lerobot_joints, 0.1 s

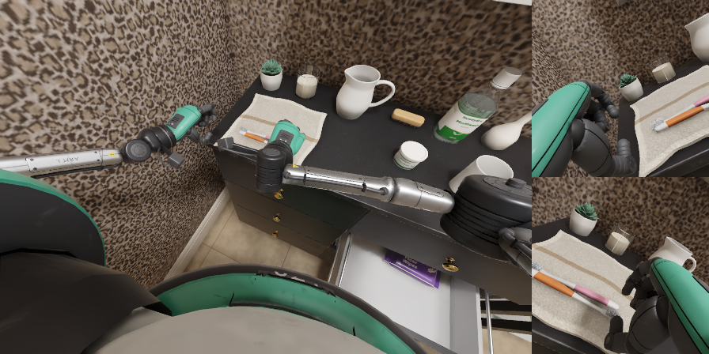R joints 61 14 -92 105 -3 -93 104, 462 77 919, 41 10 -91, 90 -18 38, 18, tips 17 24 107, 17 70 108, 6 43 74, -10 40 66, -21 39 59. L joints 4 83 -38 116 -73 -20 152, 477 275 925, 56 -32 -77, -76 17 -62, 18, tips 16 -24 106, 17 -70 107, 7 -43 74, -10 -40 66, -22 -40 59. Torso joints 311. Base. Head 14 55. Camera 95 18 1352, 50 14 -85, 24 -97 -1
{"right_j1.pos": 61.0, "right_j2.pos": 14.5, "right_j3.pos": -91.9, "right_j4.pos": 105.4, "right_j5.pos": -3.3, "right_j6.pos": -92.9, "right_j7.pos": 103.7, "right_grip.pos": 19, "right_thumb_x.pos": 16.7, "right_thumb_y.pos": 23.9, "right_thumb_z.pos": 106.8, "right_index_x.pos": 16.9, "right_index_y.pos": 70.2, "right_index_z.pos": 107.9, "right_middle_x.pos": 6.5, "right_middle_y.pos": 43.3, "right_middle_z.pos": 73.8, "right_ring_x.pos": -9.9, "right_ring_y.pos": 39.9, "right_ring_z.pos": 65.9, "right_little_x.pos": -21.4, "right_little_y.pos": 38.6, "right_little_z.pos": 59.0, "left_j1.pos": 3.8, "left_j2.pos": 83.3, "left_j3.pos": -38.0, "left_j4.pos": 116.4, "left_j5.pos": -73.1, "left_j6.pos": -20.4, "left_j7.pos": 151.8, "left_grip.pos": 19, "left_thumb_x.pos": 16.5, "left_thumb_y.pos": -23.8, "left_thumb_z.pos": 106.2, "left_index_x.pos": 16.9, "left_index_y.pos": -69.6, "left_index_z.pos": 107.4, "left_middle_x.pos": 6.6, "left_middle_y.pos": -43.5, "left_middle_z.pos": 74.1, "left_ring_x.pos": -9.7, "left_ring_y.pos": -40.5, "left_ring_z.pos": 65.9, "left_little_x.pos": -21.6, "left_little_y.pos": -39.6, "left_little_z.pos": 59.1, "t1.pos": 310.7, "forward.pos": 0.0, "left.pos": 0.0, "turn_left.pos": 0.0, "pan.pos": 13.9, "tilt.pos": 55.1}

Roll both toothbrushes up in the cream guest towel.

{"right_j1.pos": 60.8, "right_j2.pos": 16.7, "right_j3.pos": -98.4, "right_j4.pos": 109.5, "right_j5.pos": -12.6, "right_j6.pos": -96.8, "right_j7.pos": 108.1, "right_grip.pos": 18, "right_thumb_x.pos": 16.8, "right_thumb_y.pos": 23.9, "right_thumb_z.pos": 106.8, "right_index_x.pos": 16.3, "right_index_y.pos": 69.5, "right_index_z.pos": 107.7, "right_middle_x.pos": 6.5, "right_middle_y.pos": 43.6, "right_middle_z.pos": 73.7, "right_ring_x.pos": -9.9, "right_ring_y.pos": 39.7, "right_ring_z.pos": 65.6, "right_little_x.pos": -20.8, "right_little_y.pos": 38.7, "right_little_z.pos": 58.2, "left_j1.pos": 3.8, "left_j2.pos": 83.1, "left_j3.pos": -38.1, "left_j4.pos": 116.2, "left_j5.pos": -73.3, "left_j6.pos": -20.3, "left_j7.pos": 151.8, "left_grip.pos": 19, "left_thumb_x.pos": 16.4, "left_thumb_y.pos": -23.7, "left_thumb_z.pos": 106.2, "left_index_x.pos": 16.6, "left_index_y.pos": -69.7, "left_index_z.pos": 107.3, "left_middle_x.pos": 6.6, "left_middle_y.pos": -43.5, "left_middle_z.pos": 74.2, "left_ring_x.pos": -9.7, "left_ring_y.pos": -40.4, "left_ring_z.pos": 65.2, "left_little_x.pos": -21.4, "left_little_y.pos": -39.6, "left_little_z.pos": 59.2, "t1.pos": 311.7, "forward.pos": 0.0, "left.pos": 0.0, "turn_left.pos": 0.0, "pan.pos": 13.8, "tilt.pos": 54.9}
